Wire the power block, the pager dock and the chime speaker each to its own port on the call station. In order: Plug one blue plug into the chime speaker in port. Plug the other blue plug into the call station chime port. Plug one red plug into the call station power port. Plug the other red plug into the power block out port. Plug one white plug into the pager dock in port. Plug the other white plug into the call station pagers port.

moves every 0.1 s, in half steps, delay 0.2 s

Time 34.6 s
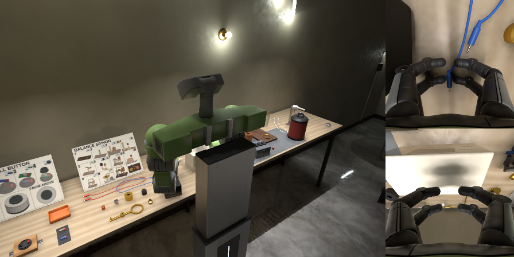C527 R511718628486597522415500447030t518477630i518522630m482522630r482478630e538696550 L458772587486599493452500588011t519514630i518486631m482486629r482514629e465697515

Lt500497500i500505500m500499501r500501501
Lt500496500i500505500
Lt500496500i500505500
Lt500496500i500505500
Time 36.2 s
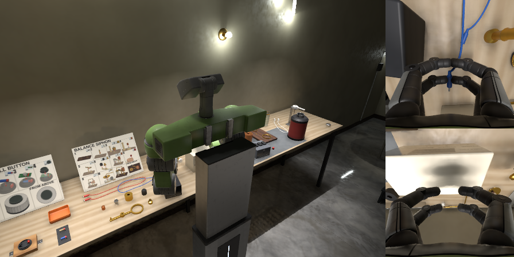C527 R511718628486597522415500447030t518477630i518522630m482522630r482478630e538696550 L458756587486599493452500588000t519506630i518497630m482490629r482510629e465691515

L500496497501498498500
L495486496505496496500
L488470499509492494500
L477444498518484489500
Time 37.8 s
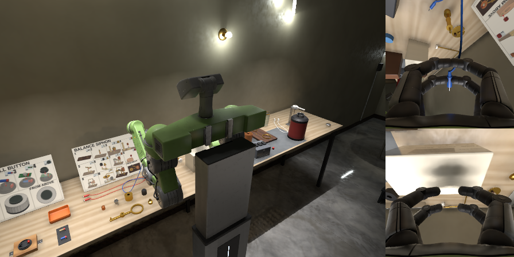C527 R511718628486597522415500447030t518477630i518522630m482522630r482478630e538696550 L428697586520575563411488544000t519506630i518497630m482490629r482510629e450687490

L442390487540484480500
L450386490539488482500
L456386492535490484500
L462386491534490485500
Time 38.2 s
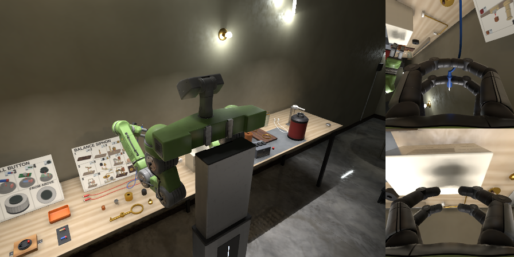C527 R511718628486597522415500447030t518477630i518522630m482522630r482478630e538696550 L415674584522550584405493529000t519506630i518497630m482490629r482510629e445687486

L466386489534492485500
L468386489534492485500
L470386493534492488500
L475388496533494490500
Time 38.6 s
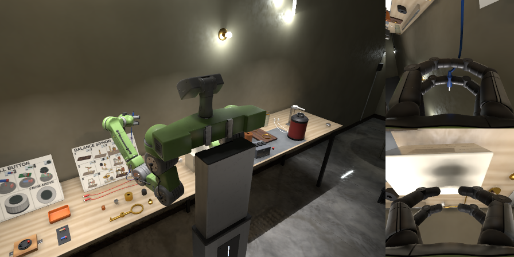C527 R511718628486597522415500447030t518477630i518522630m482522630r482478630e538696550 L406649583521526594402498522000t519506630i518497630m482490629r482510629e439683486

L480392497529498492500
L488396499526500492500
L495400496524502495500
L496404495522504497500
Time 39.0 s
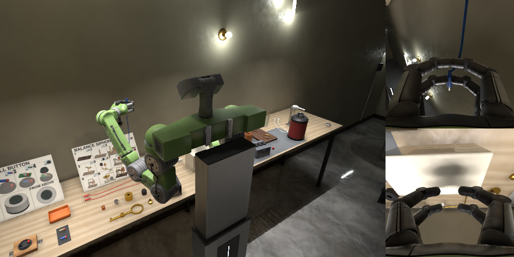C527 R511718628486597522415500447030t518477630i518522630m482522630r482478630e538696550 L401625582519504598402500519000t519506630i518497630m482490629r482510629e433679489

L496408495521504496500
L500414497516504495500
L501422498512504497500
L501428498510502497500
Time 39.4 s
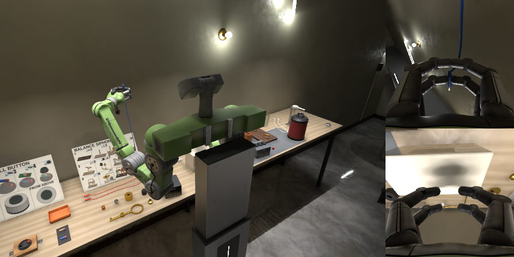C527 R511718628486597522415500447030t518477630i518522630m482522630r482478630e538696550 L400604582522489597403501522000t519506629i518497630m482490629r482510629e426672492

L501434498508502499500
Re499498502 L502434497506502499500e462476527
L502434497506502499500
L502434497506502499500
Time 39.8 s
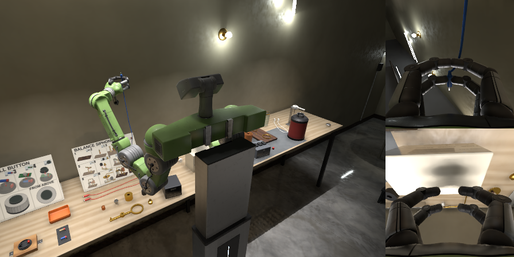C527 R511718628486597522415500447030t518477630i518522630m482522630r482478630e538696550 L400587582525482595403501525000t519506629i518497630m482490629r482510629e419662497

L502434497506502499500
L502432497506502499500
L502432497506502499500
L502434497505502496500
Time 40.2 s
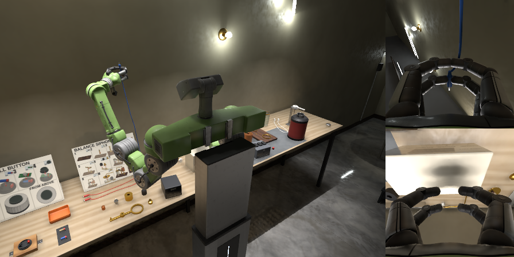C527 R511718628486597522415500447030t518477630i518522630m482522630r482478630e538696549 L400573582527479594404500528000t519506629i518497630m482490629r482510629e415652500

L502438497505502496500
L501444498506502499500
L500452497506502499500
L500462497
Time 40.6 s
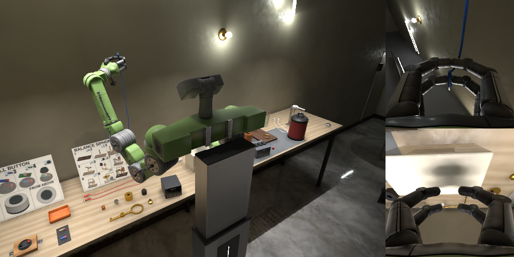C527 R511718628486597522415500447030t518477630i518522630m482522630r482478630e538696549 L400560582529476593405500530000t519506629i518497630m482490629r482510629e413642502

L502474497
hold
L502496497
hold
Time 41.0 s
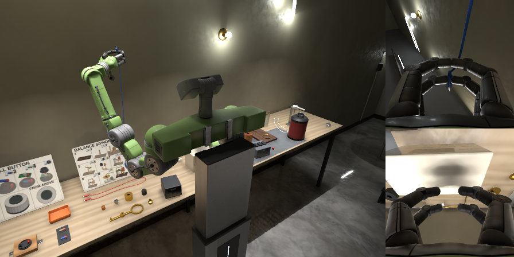C527 R511718628486597522415500447030t518477630i518522630m482522630r482478630e538696549 L400555582529474592405500530000t519506629i518497630m482490629r482510629e412638502

hold
hold
L504498498500502500500
hold
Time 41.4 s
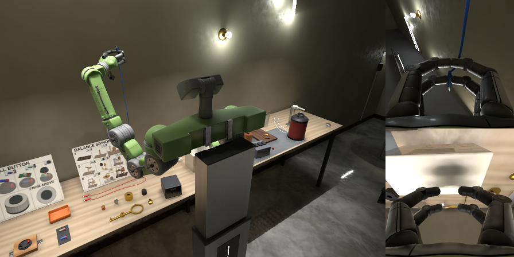C527 R511718628486597522415500447030t518477630i518522630m482522630r482478630e538696549 L400555582529474592405501530000t519506629i518497630m482490629r482510629e412638502

hold
hold
hold
hold
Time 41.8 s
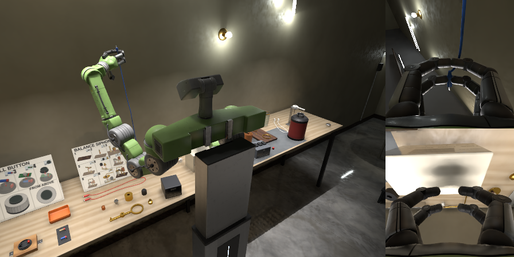C527 R511718628486597522415500447030t518477630i518522630m482522630r482478630e538696549 L400555582530474592405501531000t519506629i518497630m482490629r482510629e412638502

hold
hold
hold
hold
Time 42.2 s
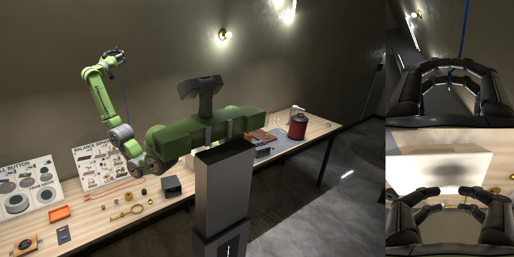C527 R511718628486597522415500447030t518477630i518522630m482522630r482478630e538696549 L400555582530474592405501531000t519506629i518497630m482490629r482510629e412638502

hold
hold
hold
hold
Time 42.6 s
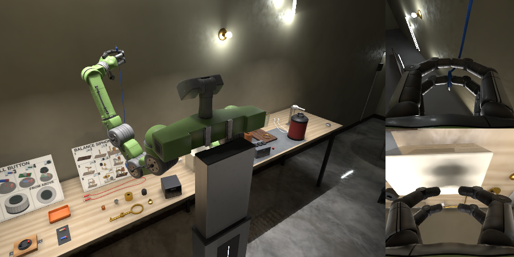C527 R511718628486597522415500447030t518477630i518522630m482522630r482478630e538696549 L400555582530474592405501531000t519506629i518497630m482490629r482510629e412638502

hold
hold
hold
hold
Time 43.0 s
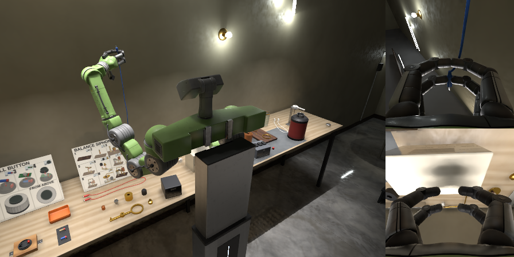C527 R511718628486597522415500447030t518477630i518522630m482522630r482478630e538696549 L400555582530474592405501531000t519506629i518497630m482490629r482510629e412638502

hold
hold
hold
hold
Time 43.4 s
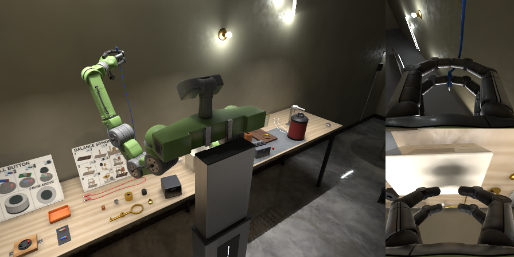C527 R511718628486597522415500447030t518477630i518522630m482522630r482478630e538696549 L400555582530474592405501531000t519506629i518497630m482490629r482510629e412638502

hold
hold
hold
hold
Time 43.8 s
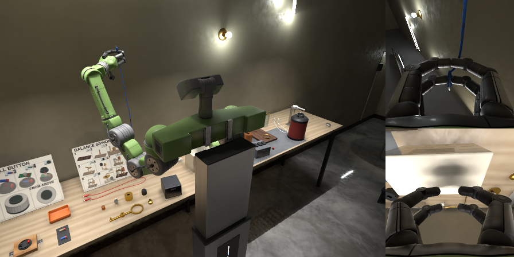C527 R511718628486597522415500447030t518477630i518522630m482522630r482478630e538696549 L400555582530474592405501531000t519506629i518497630m482490629r482510629e412638502

hold
hold
hold
hold
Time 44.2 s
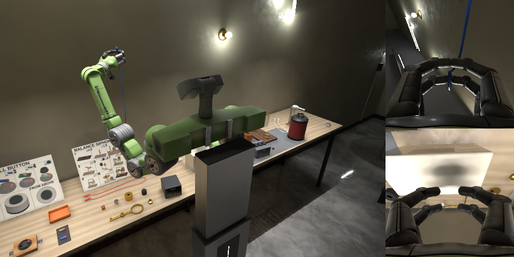C527 R511718628486597522415500447030t518477630i518522630m482522630r482478630e538696549 L400555582530474592405501531000t519506629i518497630m482490629r482510629e412638502

hold
hold
hold
hold
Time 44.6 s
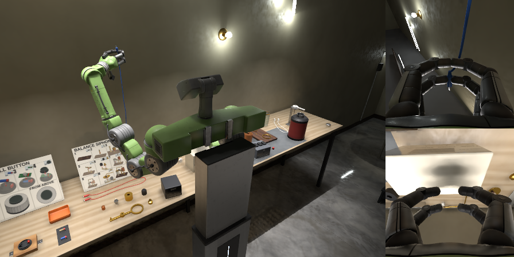C527 R511718628486597522415500447030t518477630i518522630m482522630r482478630e538696549 L400555582530474592405501531000t519506629i518497630m482490629r482510629e412638502

hold
hold
hold
hold
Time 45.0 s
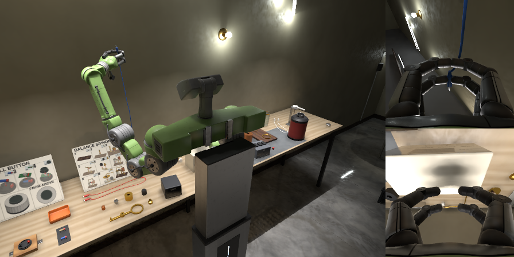C527 R511718628486597522415500447030t518477630i518522630m482522630r482478630e538696549 L400555582530474592405501531000t519506629i518497630m482490629r482510629e412638502

hold
hold
hold
hold
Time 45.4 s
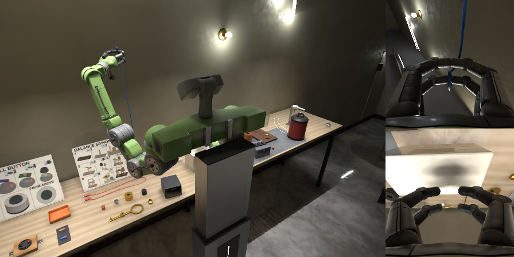C527 R511718628486597522415500447030t518477630i518522630m482522630r482478630e538696549 L400555582530474592405501531000t519506629i518497630m482490629r482510629e412638502

hold
hold
hold
hold
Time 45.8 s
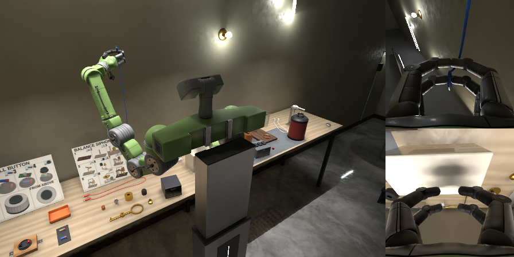C527 R511718628486597522415500447030t518477630i518522630m482522630r482478630e538696549 L400555582530474592405501531000t519506629i518497630m482490629r482510629e412638502

hold
hold
hold
hold
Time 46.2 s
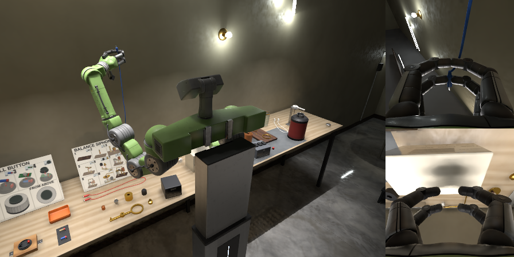C527 R511718628486597522415500447030t518477630i518522630m482522630r482478630e538696549 L400555582530474592405501531000t519506629i518497630m482490629r482510629e412638502

hold
hold
hold
hold
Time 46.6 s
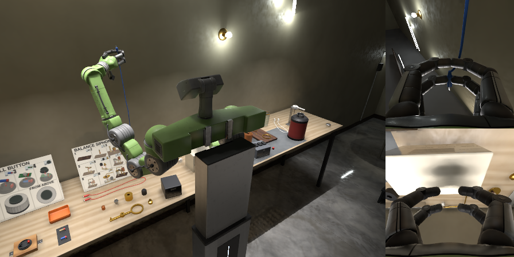C527 R511718628486597522415500447030t518477630i518522630m482522630r482478630e538696549 L400555582530474592405501531000t519506629i518497630m482490629r482510629e412638502

hold
hold
hold
hold
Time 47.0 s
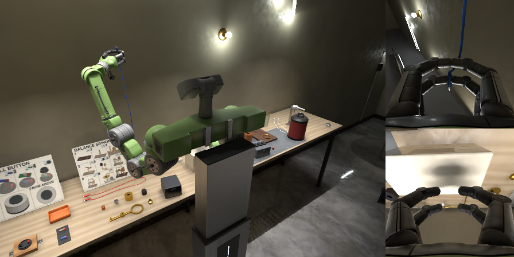C527 R511718628486597522415500447030t518477630i518522630m482522630r482478630e538696549 L400555582530474592405501531000t519506629i518497630m482490629r482510629e412638502

hold
hold
hold
hold
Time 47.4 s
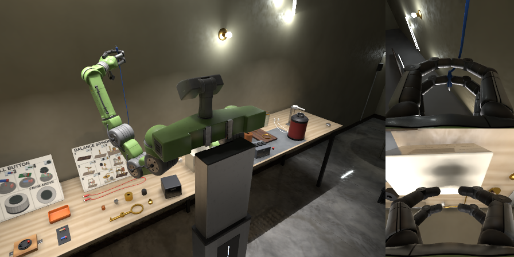C527 R511718628486597522415500447030t518477630i518522630m482522630r482478630e538696549 L400555582530474592405501531000t519506629i518497630m482490629r482510629e412638502

hold
hold
hold
hold
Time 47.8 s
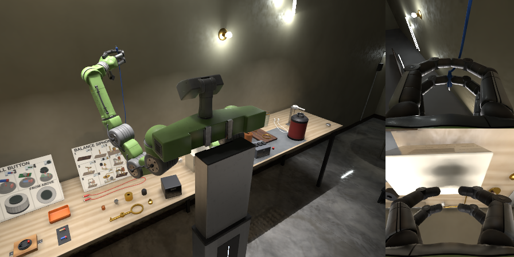C527 R511718628486597522415500447030t518477630i518522630m482522630r482478630e538696549 L400555582530474592405501531000t519506629i518497630m482490629r482510629e412638502

hold
hold
hold
hold
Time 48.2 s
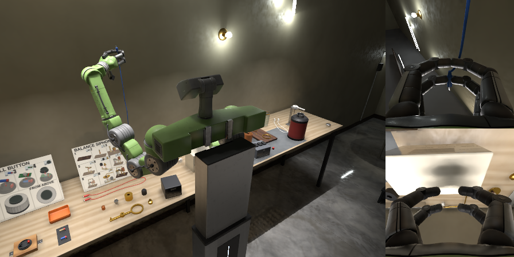C527 R511718628486597522415500447030t518477630i518522630m482522630r482478630e538696549 L400555582530474592405501531000t519506629i518497630m482490629r482510629e412638502

hold
hold
hold
hold
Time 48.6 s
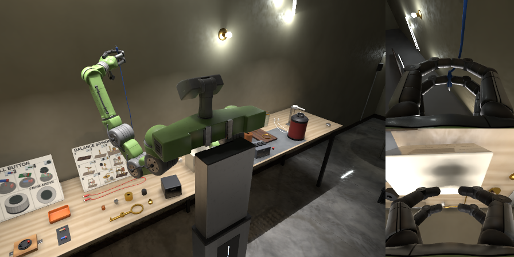C527 R511718628486597522415500447030t518477630i518522630m482522630r482478630e538696549 L400555582530474592405501531000t519506629i518497630m482490629r482510629e412638502

hold
hold
hold
hold
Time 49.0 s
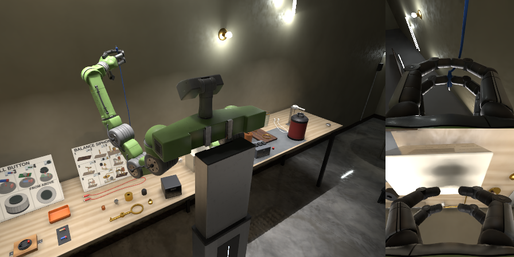C527 R511718628486597522415500447030t518477630i518522630m482522630r482478630e538696549 L400555582530474592405501531000t519506629i518497630m482490629r482510629e412638502

hold
hold
hold
hold
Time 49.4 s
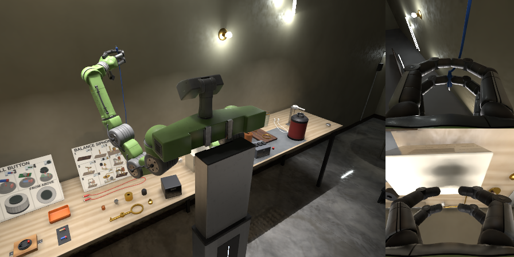C527 R511718628486597522415500447030t518477630i518522630m482522630r482478630e538696549 L400555582530474592405501531000t519506629i518497630m482490629r482510629e412638502

hold
hold
hold
hold
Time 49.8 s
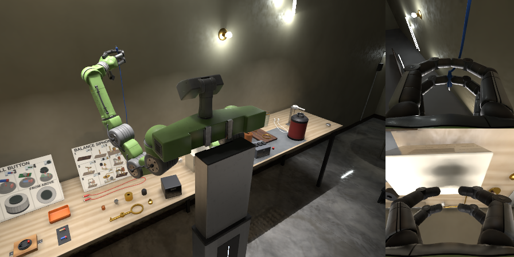C527 R511718628486597522415500447030t518477630i518522630m482522630r482478630e538696549 L400555582530474592405501531000t519506629i518497630m482490629r482510629e412638502

hold
hold
hold
hold
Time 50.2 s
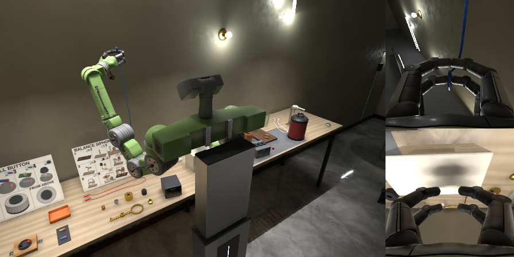C527 R511718628486597522415500447030t518477630i518522630m482522630r482478630e538696549 L400555582530474592405501531000t519506629i518497630m482490629r482510629e412638502

hold
hold
hold
hold
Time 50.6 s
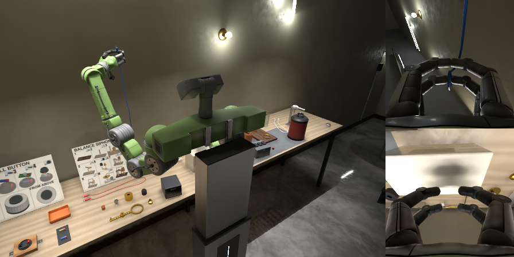C527 R511718628486597522415500447030t518477630i518522630m482522630r482478630e538696549 L400555582530474592405501531000t519506629i518497630m482490629r482510629e412638502

hold
hold
hold
hold
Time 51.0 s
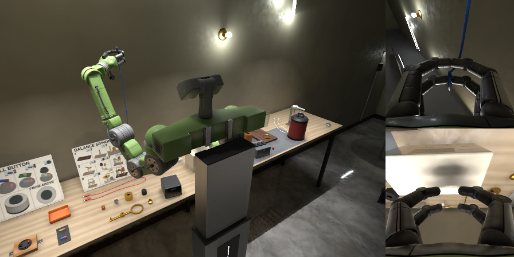C527 R511718628486597522415500447030t518477630i518522630m482522630r482478630e538696549 L400555582530474592405501531000t519506629i518497630m482490629r482510629e412638502

hold
hold
hold
hold
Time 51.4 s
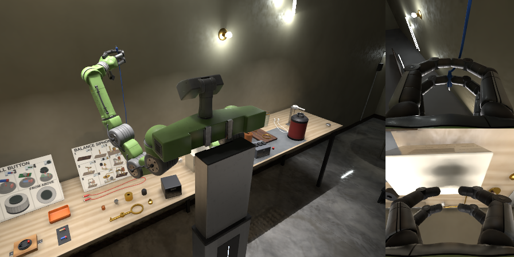C527 R511718628486597522415500447030t518477630i518522630m482522630r482478630e538696549 L400555582530474592405501531000t519506629i518497630m482490629r482510629e412638502

hold
hold
hold
hold
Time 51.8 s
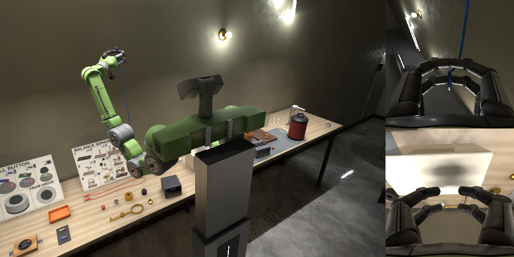C527 R511718628486597522415500447030t518477630i518522630m482522630r482478630e538696549 L400555582530474592405501531000t519506629i518497630m482490629r482510629e412638502

hold
hold
hold
hold
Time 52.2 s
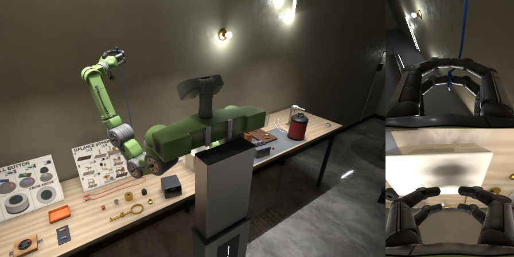C527 R511718628486597522415500447030t518477630i518522630m482522630r482478630e538696549 L400555582530474592405501531000t519506629i518497630m482490629r482510629e412638502

hold
hold
hold
hold
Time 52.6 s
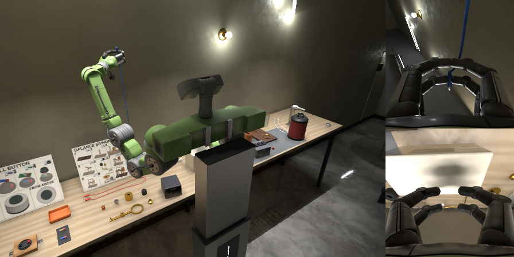C527 R511718628486597522415500447030t518477630i518522630m482522630r482478630e538696549 L400555582530474592405501531000t519506629i518497630m482490629r482510629e412638502

hold
hold
hold
hold
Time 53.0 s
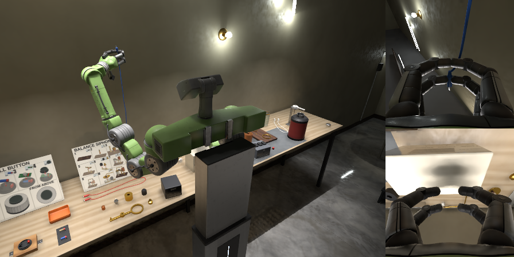C527 R511718628486597522415500447030t518477630i518522630m482522630r482478630e538696549 L400555582530474592405501531000t519506629i518497630m482490629r482510629e412638502

hold
hold
hold
hold
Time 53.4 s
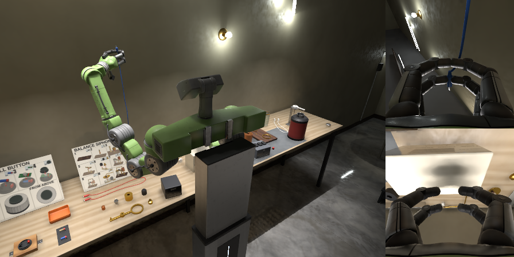C527 R511718628486597522415500447030t518477630i518522630m482522630r482478630e538696549 L400555582530474592405501531000t519506629i518497630m482490629r482510629e412638502

hold
hold
hold
hold
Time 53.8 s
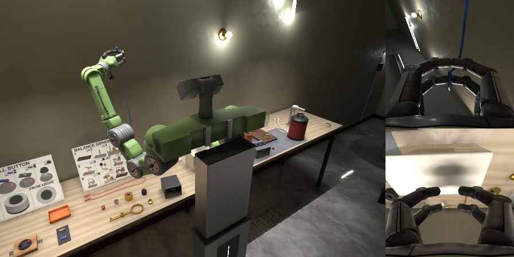C527 R511718628486597522415500447030t518477630i518522630m482522630r482478630e538696549 L400555582530474592405501531000t519506629i518497630m482490629r482510629e412638502

hold
hold
hold
hold
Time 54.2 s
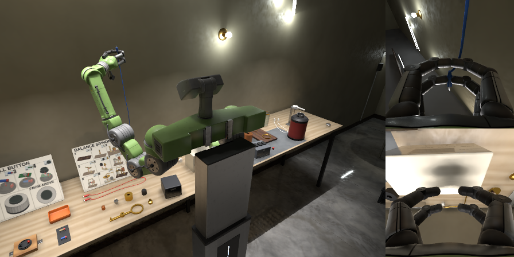C527 R511718628486597522415500447030t518477630i518522630m482522630r482478630e538696549 L400555582530474592405501531000t519506629i518497630m482490629r482510629e412638502

hold
hold
hold
hold
